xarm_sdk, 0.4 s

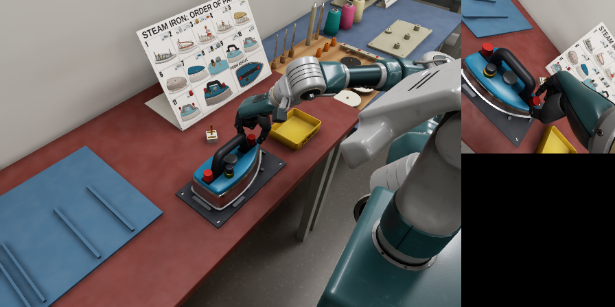R 419 -247 104, 0 -1 -100, 99 16 0, 15, tips 15 26 124, 15 68 125, 6 43 74, -10 40 66, -22 39 60. Base. Camera 113 308 707, 38 -57 -72, -83 -56 0
arm.set_servo_cartesian([419.0, -246.5, 103.7, 179.9, 0.7, 99.0])
arm.set_gripper_position(133)
arm.move_thumb(15.0, 25.8, 124.4)
arm.move_index(15.3, 68.3, 125.4)
arm.move_middle(6.2, 43.3, 74.1)
arm.move_ring(-9.7, 40.1, 65.7)
arm.move_little(-21.5, 39.0, 59.7)
base.move(0.0, 0.0, 0.0)

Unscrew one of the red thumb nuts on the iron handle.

arm.set_servo_cartesian([419.1, -246.3, 103.4, 179.4, 0.5, 71.8])
arm.move_thumb(15.1, 25.6, 124.4)
arm.move_index(15.2, 68.0, 125.4)
arm.move_middle(6.2, 43.3, 74.2)
arm.move_ring(-9.8, 39.9, 65.1)
arm.move_little(-21.5, 39.0, 59.8)
base.move(-0.1, 0.0, 0.0)
